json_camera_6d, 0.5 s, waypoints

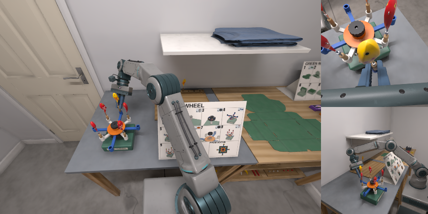R -239 -4 663, -20 97 12, -95 -22 22, 11. Base. Camera 616, 0 -72 -69
{"arm": {"position": [-0.239, -0.004, 0.663], "rotation": [-0.242, 0.070, -0.968, -0.950, -0.220, 0.222], "gripper": 0.011}, "base": [0.000, 0.000, 0.000]}

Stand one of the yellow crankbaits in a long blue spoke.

{"arm": {"position": [-0.239, 0.007, 0.674], "rotation": [-0.243, 0.071, -0.968, -0.950, -0.221, 0.222], "gripper": 0.007}, "base": [0.000, 0.000, 0.000]}
